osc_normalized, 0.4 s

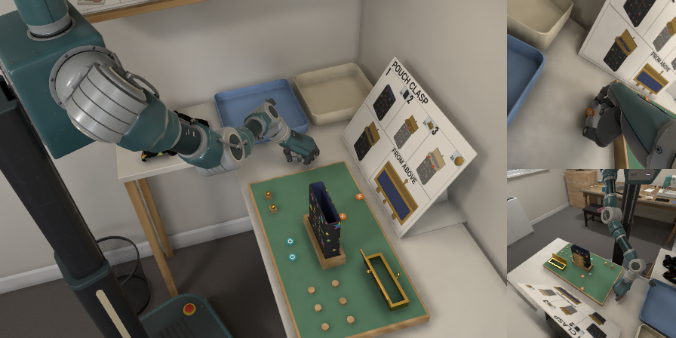R 588 10 -2, 0 0 -100, 81 -58 0, 8, tips 17 31 106, 18 63 107, 6 45 65, -10 43 57, -21 42 52. Base. Camera -58 -823 1066, 34 61 -72, 82 -57 -9

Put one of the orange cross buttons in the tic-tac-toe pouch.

[-0.002, 0.002, 0.010, 0.000, 0.000, 0.000, 0.92, -0.001, -0.011, 0.002, -0.002, 0.009, 0.002, 0.000, -0.006, 0.013, 0.000, -0.007, 0.014, -0.002, -0.003, 0.011, 0.000, 0.000, 0.000]
